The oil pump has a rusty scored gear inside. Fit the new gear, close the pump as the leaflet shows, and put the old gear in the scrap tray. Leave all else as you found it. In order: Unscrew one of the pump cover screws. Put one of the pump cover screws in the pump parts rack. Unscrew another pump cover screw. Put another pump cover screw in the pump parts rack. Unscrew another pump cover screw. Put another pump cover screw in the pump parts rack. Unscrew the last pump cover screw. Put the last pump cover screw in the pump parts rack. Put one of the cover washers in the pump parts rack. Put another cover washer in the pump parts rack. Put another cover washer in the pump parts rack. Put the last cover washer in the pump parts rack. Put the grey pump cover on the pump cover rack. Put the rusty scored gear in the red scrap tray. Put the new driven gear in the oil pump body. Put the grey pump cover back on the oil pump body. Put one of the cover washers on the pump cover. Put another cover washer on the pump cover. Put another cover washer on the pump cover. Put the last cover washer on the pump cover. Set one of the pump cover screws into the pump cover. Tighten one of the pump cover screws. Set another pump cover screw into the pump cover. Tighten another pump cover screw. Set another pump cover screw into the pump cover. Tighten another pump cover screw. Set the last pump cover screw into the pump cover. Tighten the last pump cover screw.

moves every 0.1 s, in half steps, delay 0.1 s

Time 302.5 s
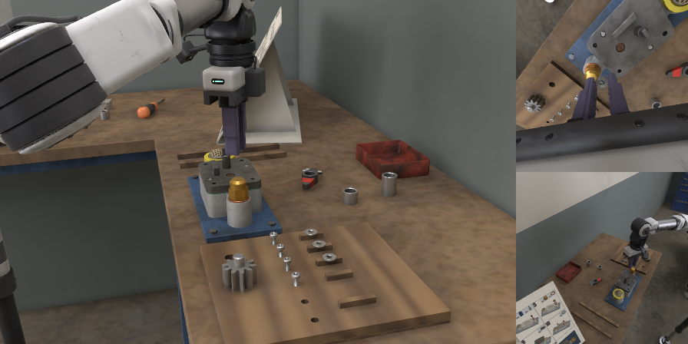C521 R491567438499600500525500597017e450525359

R555506422499480498500e464506482
R553506421501478498500e467502485
R555506424500478500500e470488489
R554508426498478499500e481498495
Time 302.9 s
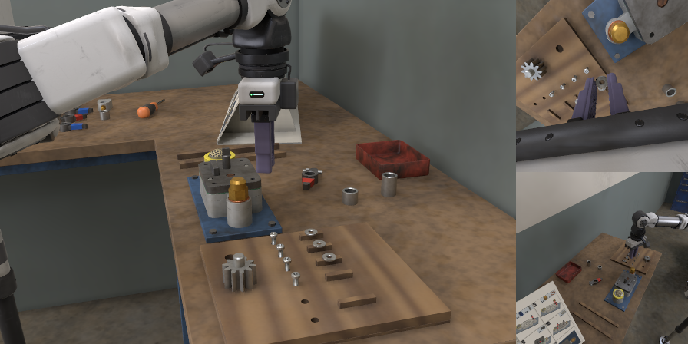C521 R502568424500600500511500599017e444525356

R552512427498480499500e491518493
R552514427500480500500e498524493
R553518428501478498500
R553522430499478498500
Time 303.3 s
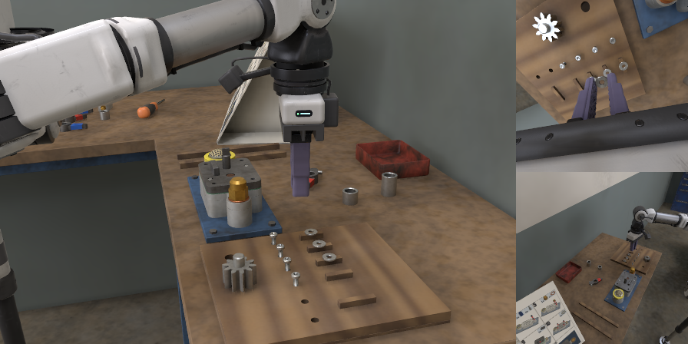C521 R512571408499600500496500600017e441527355

R543538442498478499500
R531552455498480499500
R517560476500484500500
R507558490500488500500
